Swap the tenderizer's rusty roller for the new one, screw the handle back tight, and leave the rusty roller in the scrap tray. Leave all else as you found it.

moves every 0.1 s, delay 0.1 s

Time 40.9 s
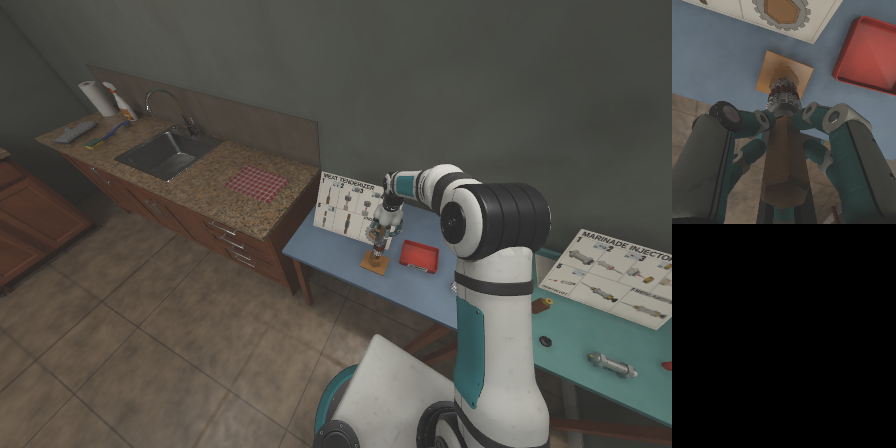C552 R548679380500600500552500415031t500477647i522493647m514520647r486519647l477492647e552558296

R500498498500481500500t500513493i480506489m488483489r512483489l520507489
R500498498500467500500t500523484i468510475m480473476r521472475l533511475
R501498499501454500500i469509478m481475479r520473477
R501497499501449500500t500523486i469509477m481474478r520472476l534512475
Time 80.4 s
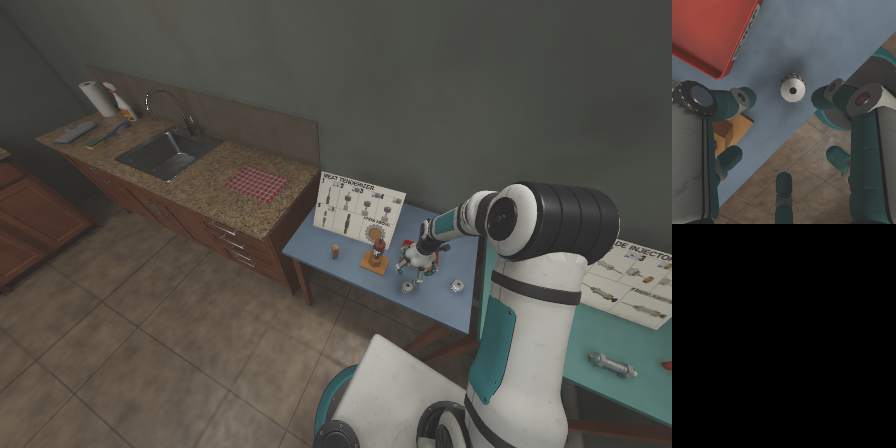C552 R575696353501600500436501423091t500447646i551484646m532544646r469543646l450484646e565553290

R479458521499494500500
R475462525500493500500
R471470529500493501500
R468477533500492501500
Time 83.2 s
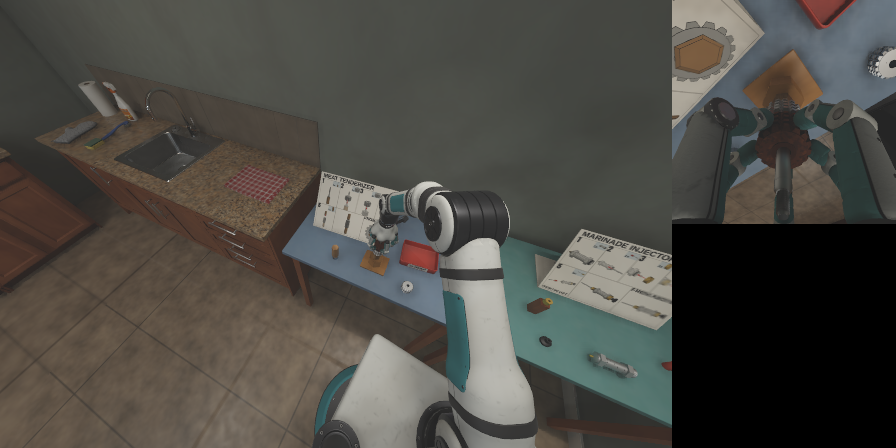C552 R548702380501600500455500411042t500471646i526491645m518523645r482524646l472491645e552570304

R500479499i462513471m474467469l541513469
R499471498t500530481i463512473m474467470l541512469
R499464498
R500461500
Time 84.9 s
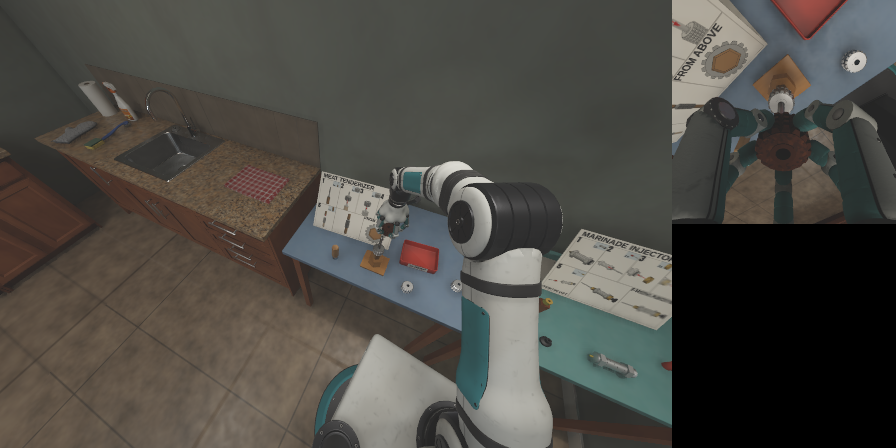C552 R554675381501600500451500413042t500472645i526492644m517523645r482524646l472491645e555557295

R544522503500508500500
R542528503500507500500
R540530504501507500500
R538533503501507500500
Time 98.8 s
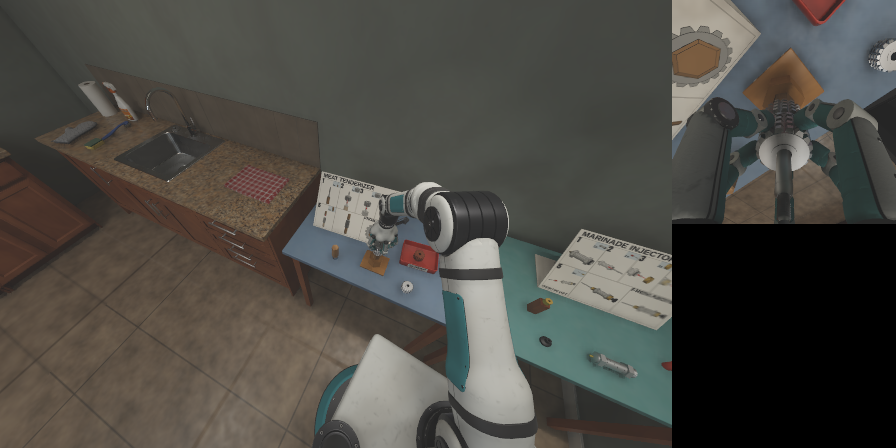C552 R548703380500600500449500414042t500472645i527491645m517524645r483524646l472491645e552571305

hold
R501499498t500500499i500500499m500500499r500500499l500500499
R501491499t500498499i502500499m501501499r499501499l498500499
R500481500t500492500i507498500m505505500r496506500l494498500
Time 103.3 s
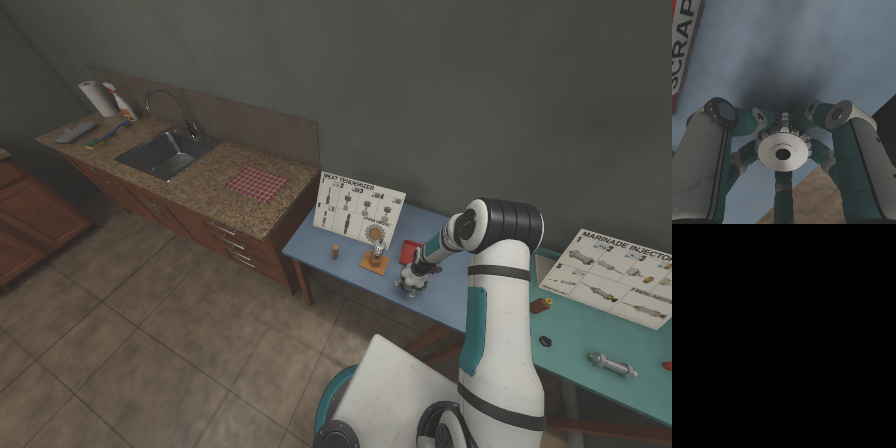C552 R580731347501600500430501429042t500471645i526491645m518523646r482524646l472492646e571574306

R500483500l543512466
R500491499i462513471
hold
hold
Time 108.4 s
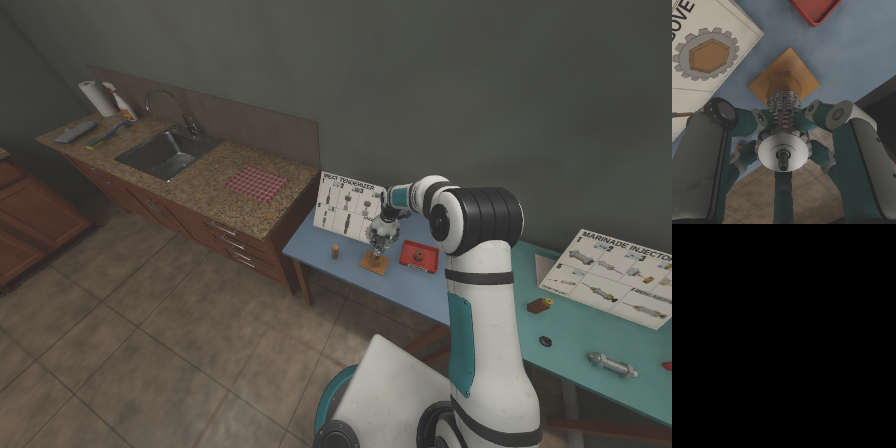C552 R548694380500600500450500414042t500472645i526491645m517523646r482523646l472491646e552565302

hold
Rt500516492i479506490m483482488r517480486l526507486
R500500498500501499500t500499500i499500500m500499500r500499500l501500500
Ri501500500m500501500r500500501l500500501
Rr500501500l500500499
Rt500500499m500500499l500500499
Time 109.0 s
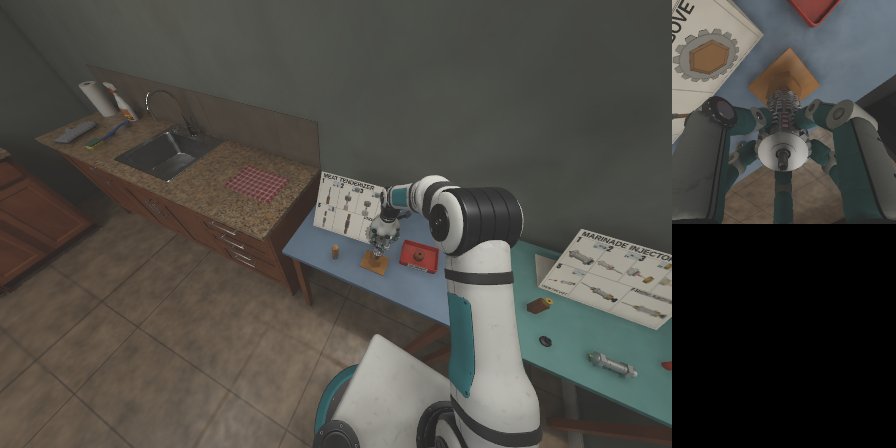C552 R548694380501600500449500414046t500469646i528491646m519524646r481525647l470491647e552565302

R500498499i500500499m500500499r500500499l500500499
R500490499t500496500i504498500m502504500r498503499l496498500
R500480499t500490501i510497500m505508500r495508499l491496500
R500468499500503500500t500486501i514495501m508512500r492511499l488495500
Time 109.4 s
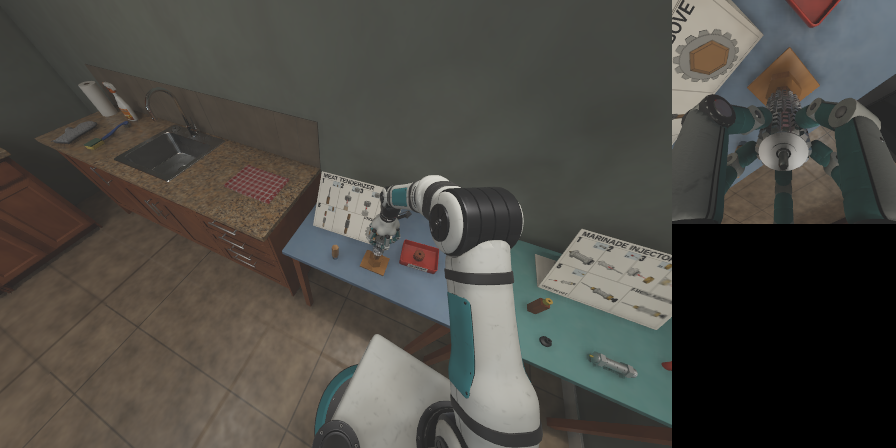C552 R548693380501600500449500414049t500468645i529490645m519526646r480526646l468490646e552565301

R498461499500508500500t500486501i514496501m508511500r492511500l488496500
R488465500500516500500t500488501i512496501m507510501r493510501l489496500
R476475502500524500500t500490501i510497501m506508501r494508501l490497500
R462489506500530500500t500494500
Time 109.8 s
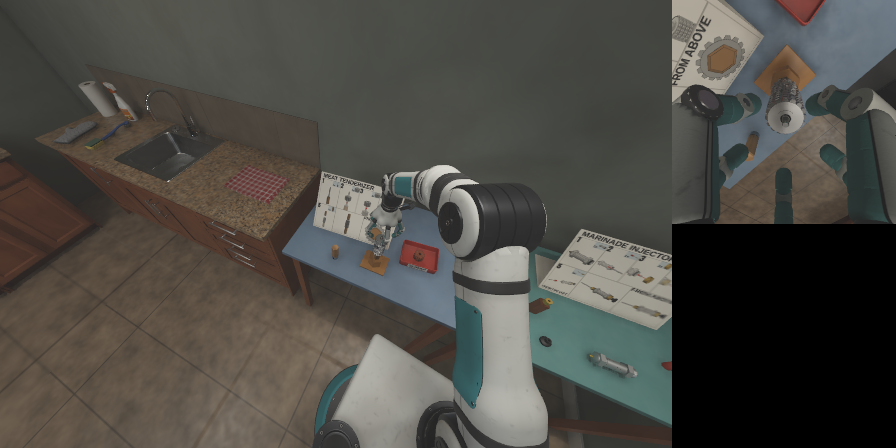C552 R545678381501600500438500422079t500452646i544486646m528538646r472538646l455485647e551558296

R452502508500535500500
R449515507500538501500
R452523506500539501500r500501500
R456529506500540500500
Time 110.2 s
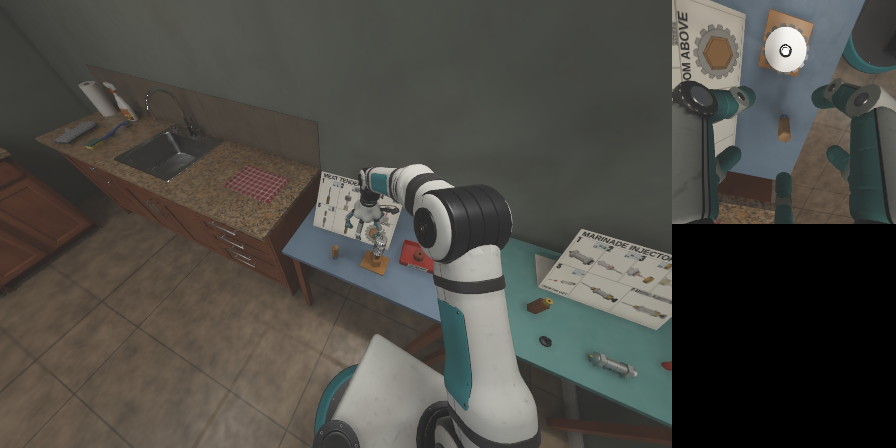C552 R526679384501600500407500462091t500446647i550484647m531543647r468543647l449483647e543563298

R459533506501540500500
R463537505501541501500
R468540504501541501500
R475538503501536500500
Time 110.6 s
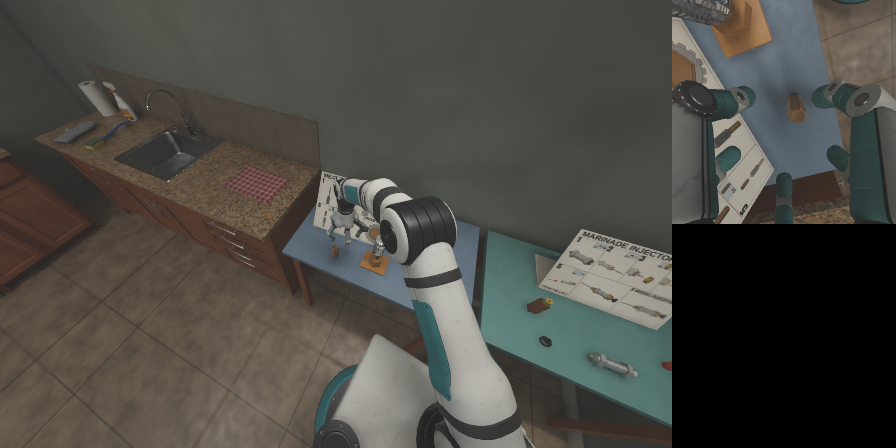C552 R506696388500600499405501531091t500446647i551484647m532543647r469543647l449483647e531580306

R481532503500530500500
R488521502501522501500
R493512499501513501500
R497504498501506501500
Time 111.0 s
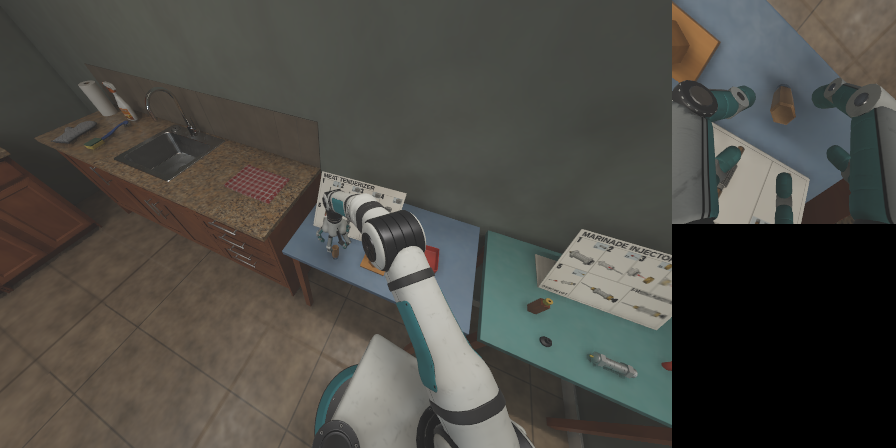C552 R498709389500600499425501566091t500446647i551484647m532543647r469543647l449483647e528590309

R500501498
R501499499500500500500
hold
hold
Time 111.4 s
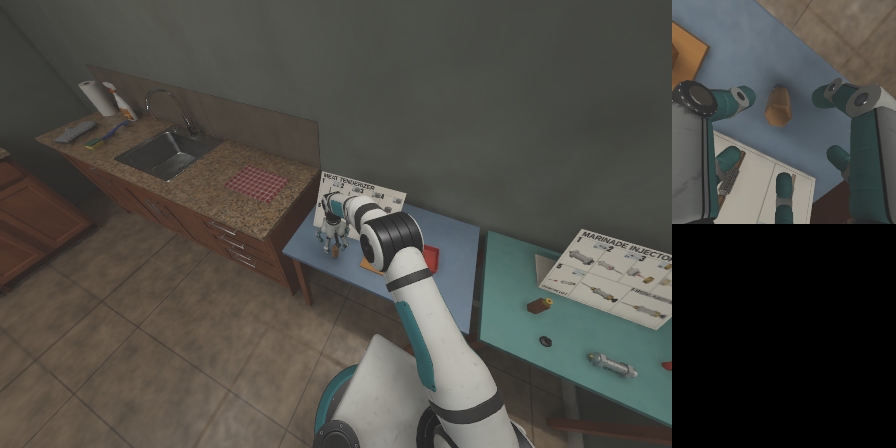C552 R498710389500600500427500568091t500446647i551484647m532543647r469543647l449483647e527590309

R502505498t500502500i498501500m499498500r501498500l502500500
R503514497t500505500i495502500m497496500r503496500l505502500
R504527497t500508500i491503500m495493500r505493500l508503500
R504536497t500510500i489503500m493491500r506491500l510503500
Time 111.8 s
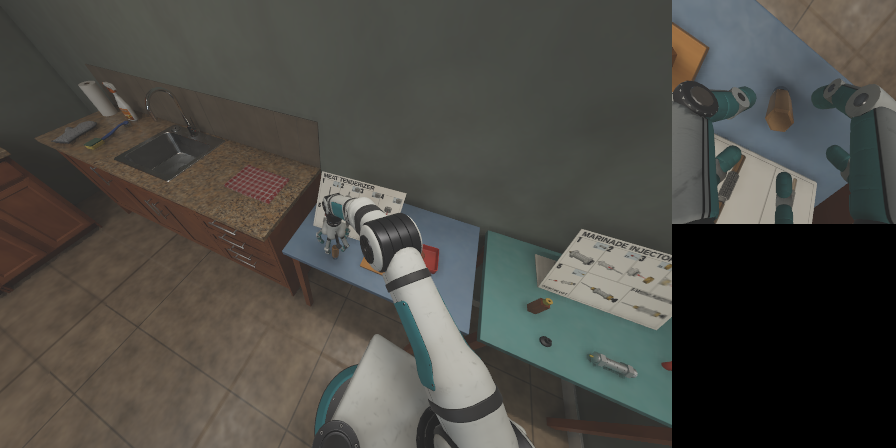C552 R499713389500600499427500568088t500448647i549484647m531542647r469542647l450484647e527592310

R504539497t500511500i489503500m493490500r507490500l511503500
R503535498t500512500i489503500m493490500r507490500l512504500
R502524498t500512500i489504500m493490500r507490500l511504500
R501513498t500512500i488504500m493490500r507490500l511504500
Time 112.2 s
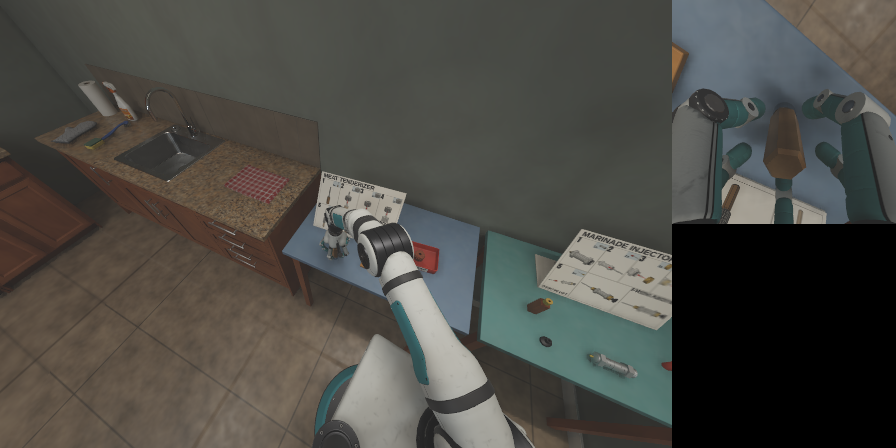C552 R500729388500600499427501568062t500461647i537488647m523531647r477532647l462487647e527604312

R500505498t500511500i488504500m493490500r507490500l511504500
Rt500511500i488504500m492490500r507490500l512504500
R500498499t500511500i488504499m492490499r508490499l512504500
Rt500510500i493502499m496495499r504495499l512503499
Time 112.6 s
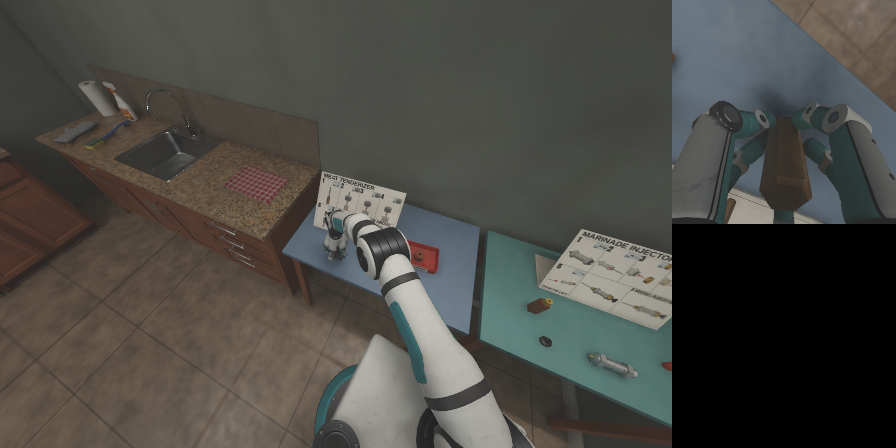C552 R500733388500600499427500568035t500475647i524492648m515520648r485521647l475492647e527607313

Rt500500499i499500499m500499499r501499500l506502500
Rt500513492i479507488m488482488r512484489l518506489
R500494499t500524483i464512473m478469473r521471474l532510475
R500486499t500525484i464513473m477468472r521471474l532510474
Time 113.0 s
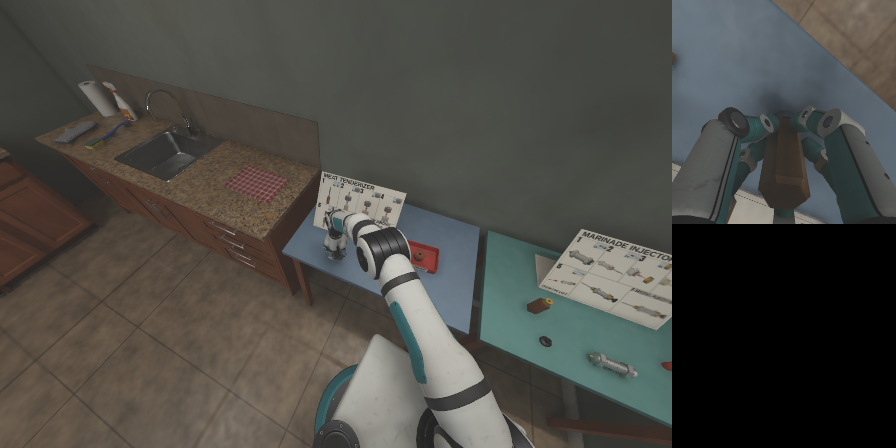C552 R500733389500600499427500568027t500479647i521493648m513519648r487517647l481494648e527607313

R500476498m478469473l531510476
R500471498t500523486r520473477l530510477
R500475499t500526483i462515469m477465469r522470472l533511473
R501483498t500528480i459516464m476463464r524467467l536512468
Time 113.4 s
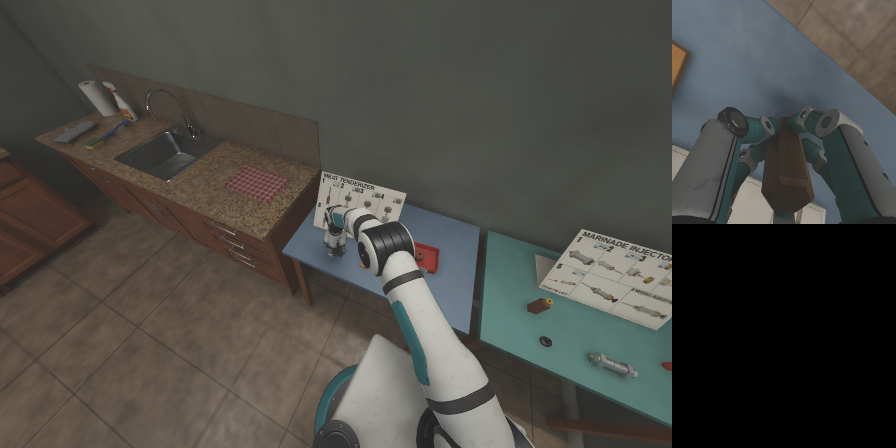C552 R500725389500600500427500568024t500481645i519492647m511518647r488516646l482494646e527600311

R501491499t500531477i457517458m474460458r526465462l539513463
hold
Ri457517459m475460459l539513464
R500498498t500530478
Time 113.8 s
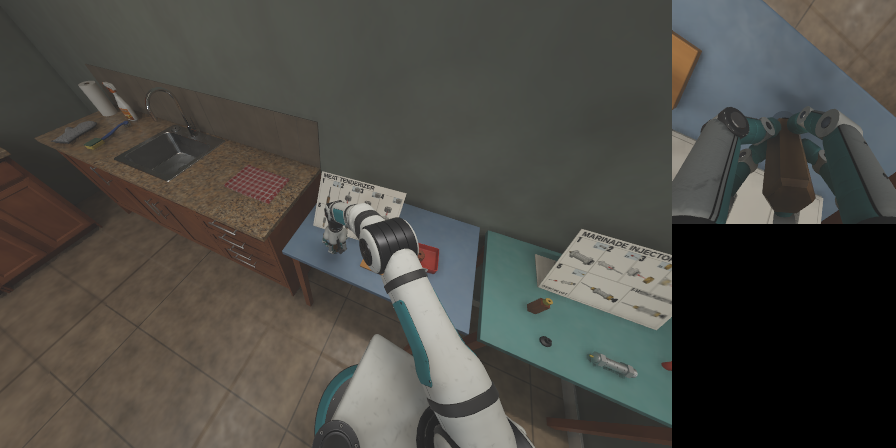C552 R500721389500600499427500568024t500482645i519492647m511518647r489516646l483495646e528597311

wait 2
R504492497
R509483496500501500500i457518458m476459458
R516470496500503500500
R522461495500504500500
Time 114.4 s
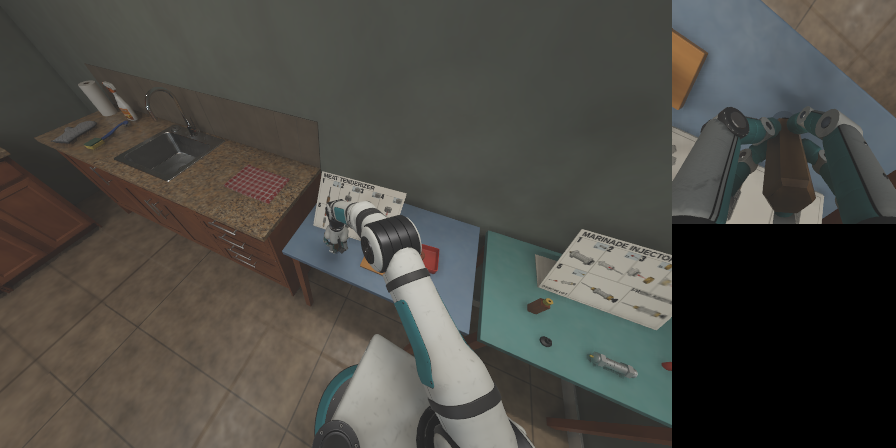C552 R503716388500600499427500569024t500482645i519492647m511518647r489516646l483495646e530590309

R526455495500504500500
R527455495500504500500i457519459
R527456495500505500500
R527457494499505500500
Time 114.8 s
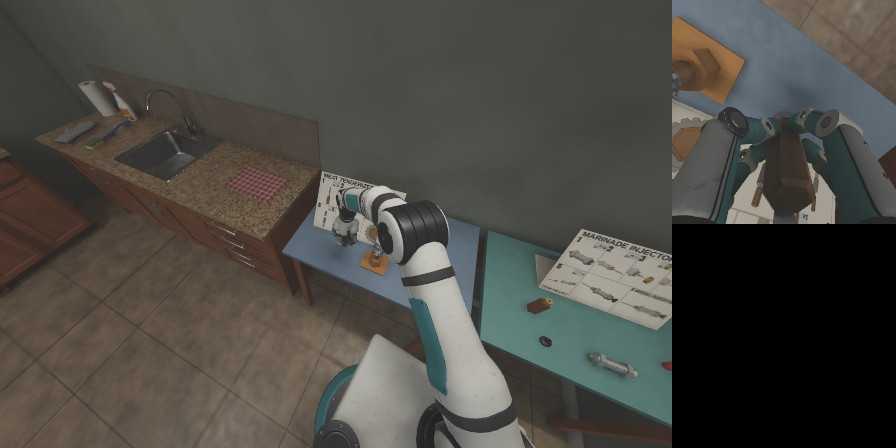C552 R512700387500600500431500573024t500482645i519492647m511518647r489516646l483495646e535577306

R529458494499505500500i457520458l538512465
R531458493500506499500
R535459492500506499500
R538463491500507500500
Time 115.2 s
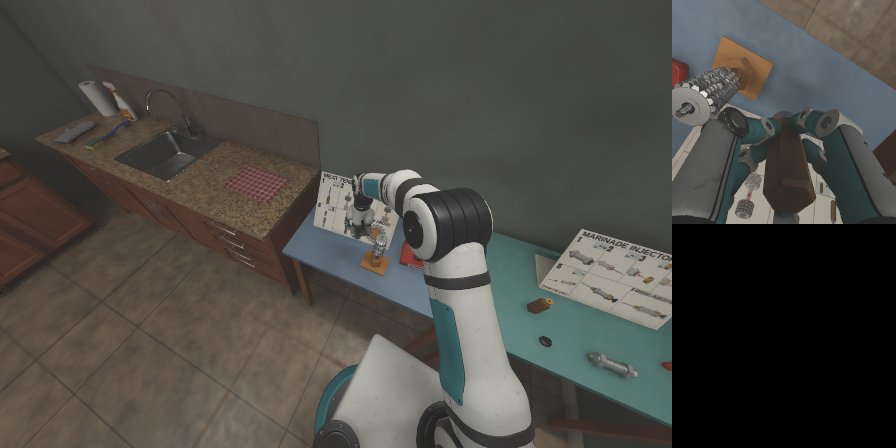C552 R525681384500600500438500578024t500482645i519493647m511518647r489516646l483495645e542564299

R539475492500507500500
R538488492499507500500
R530499493499505500500t500529479i457520457m477458458r525465463l538513466
R521505495500504499500
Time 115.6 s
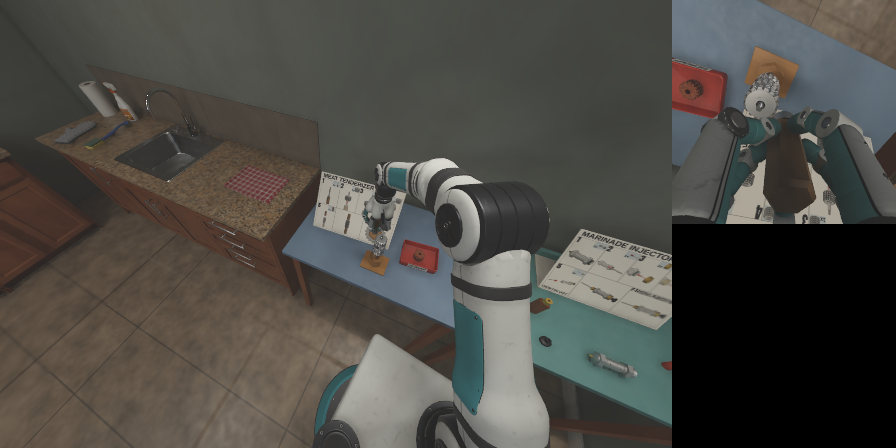C552 R541671382499600500446500584024t500482645i519493647m511518647r489516646l483495645e550556294

R513507496500503499500
R508506496i458521458
R504502497
R502499498
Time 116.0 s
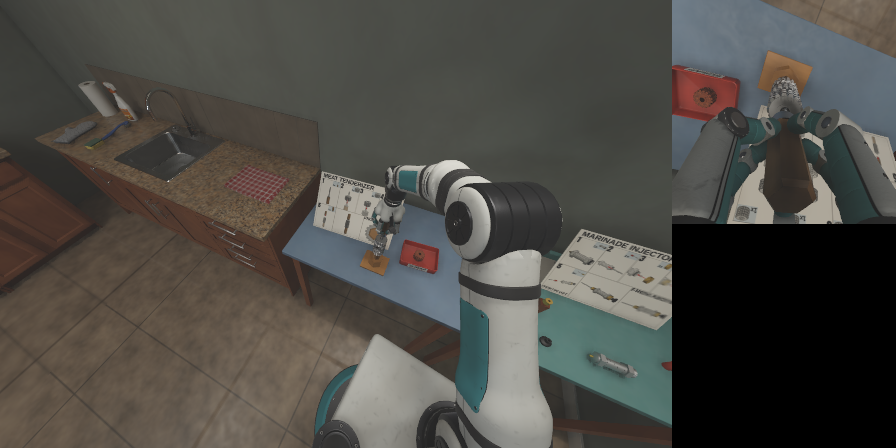C552 R548674380500600499450500587024t500482645i519493647m511518647r489516646l483495645e553556294

hold
hold
R499502498m478458458l537513467
R497504498
R497505498
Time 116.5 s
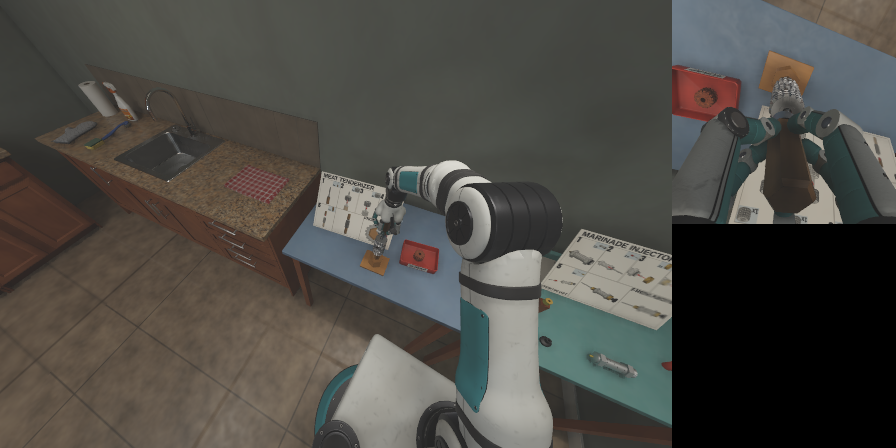C552 R548674380500600499450500587024t500482645i519493647m511518647r489516646l483495645e553556294

R499504499500497500500
R501503498500479500500
R501501498501459500500
R500499498501450500500t501529480i458522457m478457457
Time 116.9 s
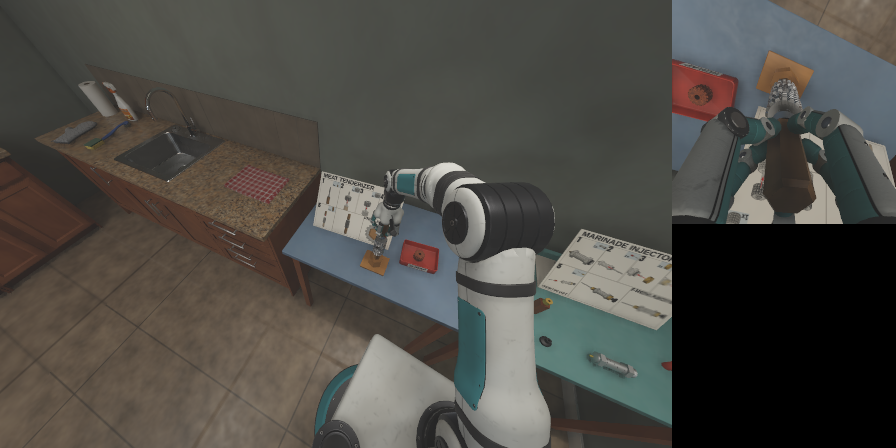C552 R548677380500600499432501573024t500482645i519493647m511518647r489516646l483495645e552557295

R500499499500449500500
R500499499500449500500
R501499499500449500500t501528480l536512468
R501499498500449500500
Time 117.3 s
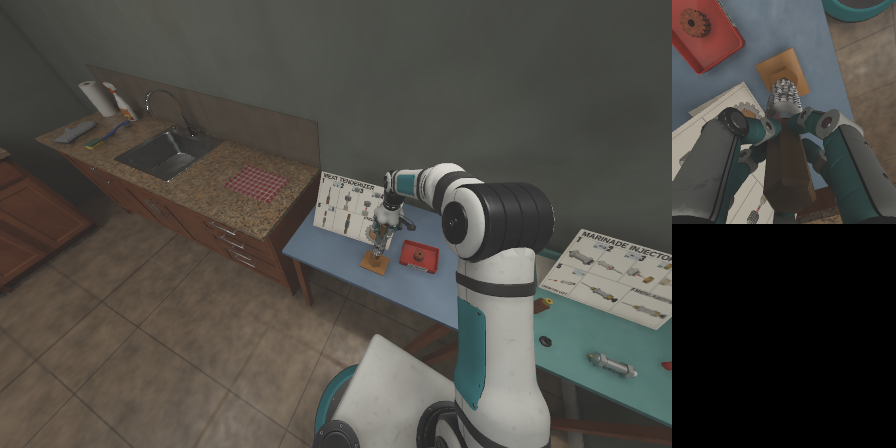C552 R548677380500600500400500504024t500482645i519493647m511518647r489516646l483495645e552557295

R500499498500449500500
R500499499500449500500
R500500499500449500500
R500501499500449500500
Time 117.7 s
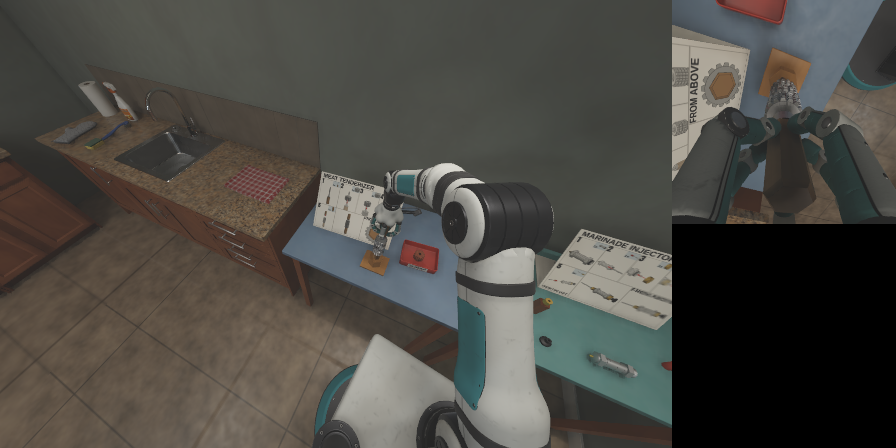C552 R548677380500600500420500440024t500482645i519493647m511518647r489516646l483495645e552558295

R500502499500449500500
R500501498500459500500t501528481i458523457m479456457l536512469
R501500498501479500500
Rt501528481r526466464l535514469
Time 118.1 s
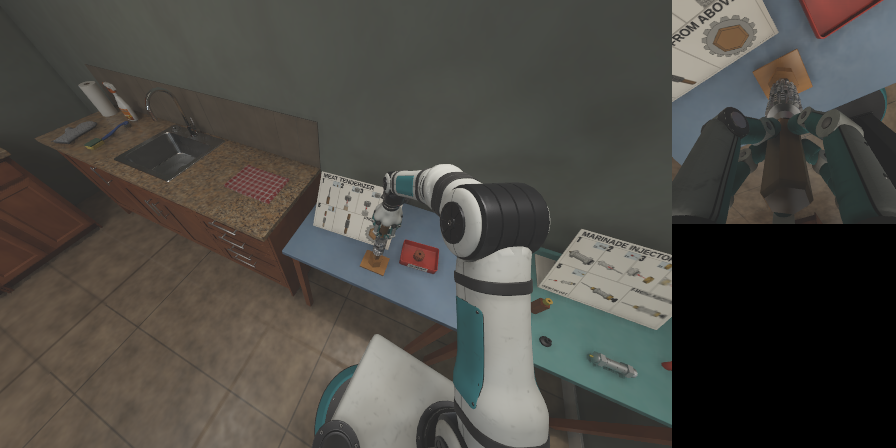C552 R548679380501600499479500402024t500482645i519494647m510519647r488515646l483494646e552558296

Rm482455457r527467464l534516470
R500499498500500501500
hold
hold
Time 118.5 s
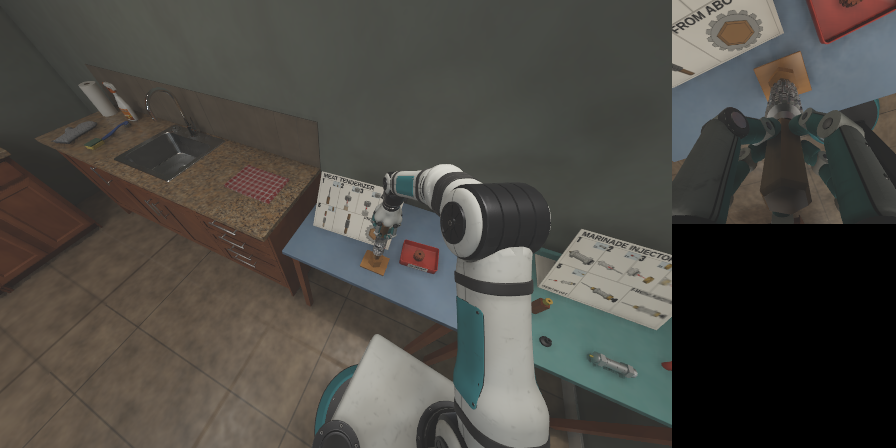C552 R548679380501600500484500401023t500482645i520495647m510519647r487514646l483493646e552558296

R500499498501505500500i458520457m482454456r528467464l534517470
R500499498501513500500
R501500498500523501500
R501500498500533501500
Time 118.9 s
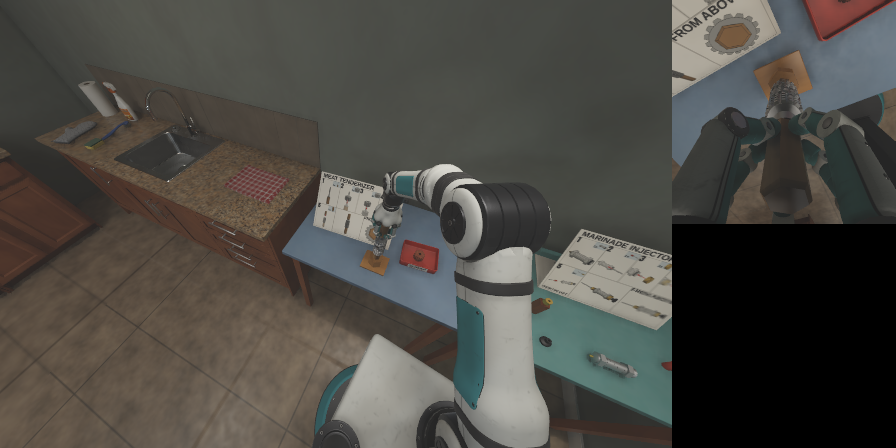C552 R548679380501600500474500403023t500482645i519494647m511519647r488515646l483494646e552558296

R501500498500542500500
R500500498501548500500
R500500498501551500500
R501500498501552500500i458522457m482455456r526467464l533516471
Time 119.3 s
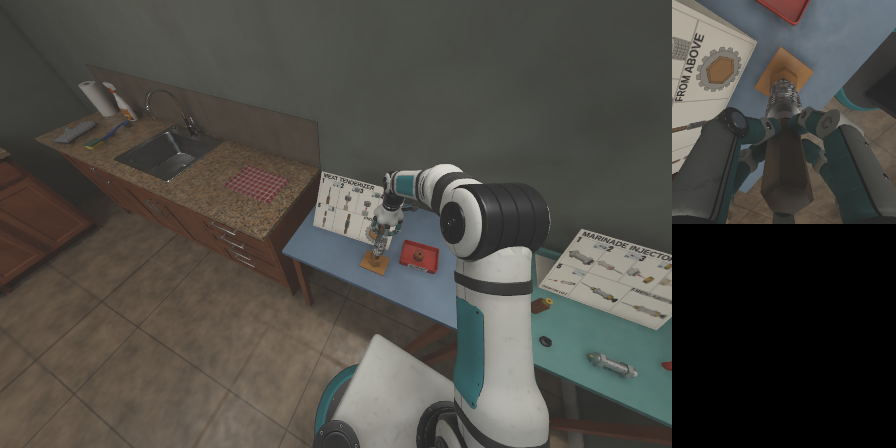C552 R548679380501600500418500443023t500482645i519493647m511518647r488515646l483495646e552558296

R501500498501551500500
R501500498500551501500
R501500498500551501500
R501501498501551500500
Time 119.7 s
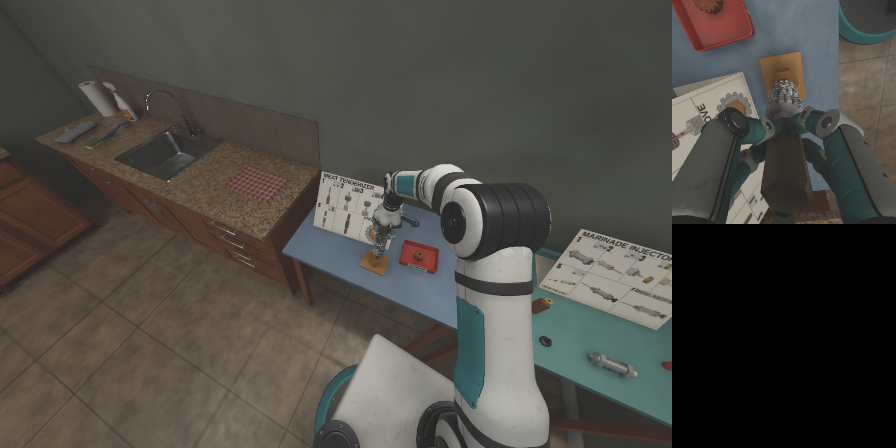C552 R548679380499600499402500518023t500482645i519493647m512518647r489516646l483495645e553558296

R500500498501552499500
R500500498500552499500t501527482i458524457m481455456r525466465l533514472
R501501498500551500500
R501501498500551500500
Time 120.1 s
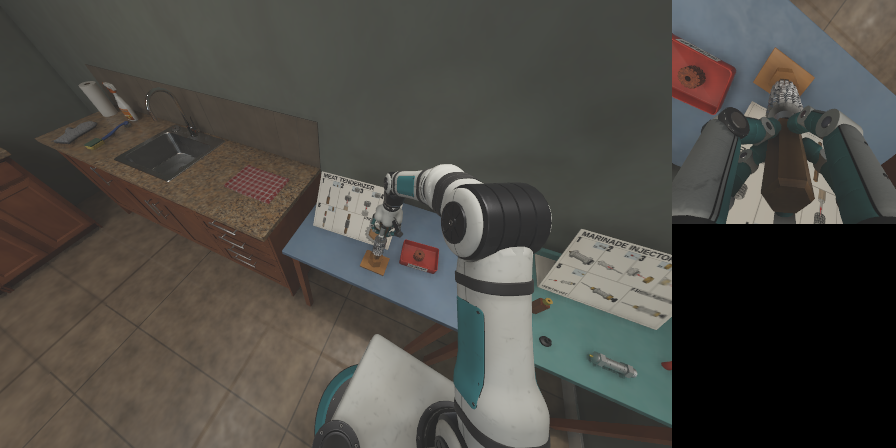C552 R548679380500600499435500576024t500482645i519492647m513518647r490516646l483496645e552558296

R500501498500551500500
R500501498500551499500t501527482i458525456m480455455l533513472
R500501498500551499500
R500500498500552500500
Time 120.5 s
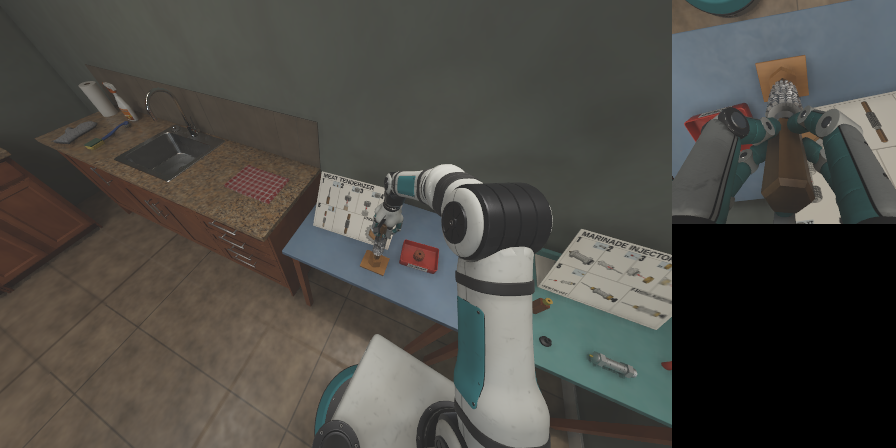C552 R548679380499600500517500599023t500482645i519492647m513518647r489516646l483496645e552558296

R500500498500552500500
R501500498500551499500t501527482l532513473
R500500498499551500500
R500500498499551500500
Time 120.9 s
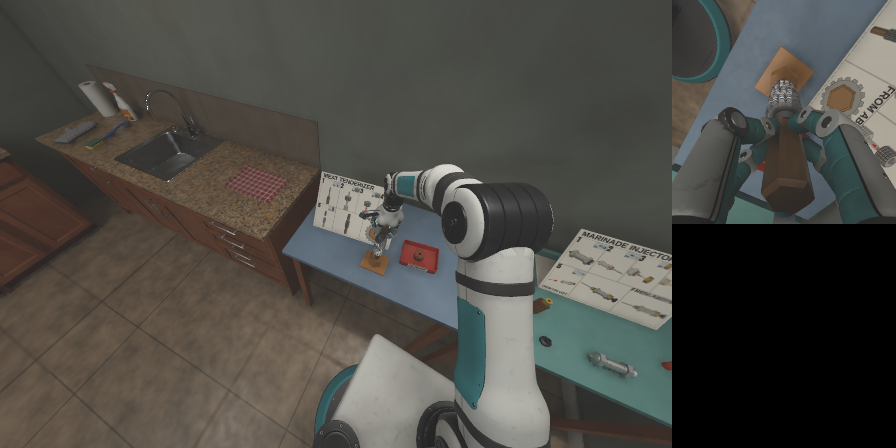C552 R548679380500600501582500558023t500482645i519492647m513518647r489516646l483496645e552558296

R501500498500551500500t501527482i459526455r524466465l532512473
R500500499500551500500
R500500499499551500500
R500500499499551500500
